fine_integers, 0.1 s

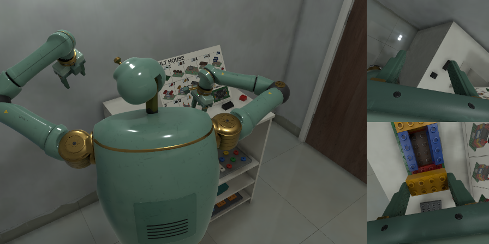R 485 -238 101, 9 17 -98, 94 31 14, 63. L 507 268 318, 43 0 -90, 61 -74 29, 73. Base. Camera -614 73 926, 77 -17 -61, -21 -98 2
48486,-23830,10079,-17995,-25192,-3001,6261,50729,26798,31839,27177,10555,6222,7292,0,0,0

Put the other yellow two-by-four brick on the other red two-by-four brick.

48707,-23694,8717,-17941,-25225,-3003,5265,50744,26784,31830,27179,10556,6215,7292,4,-4,1
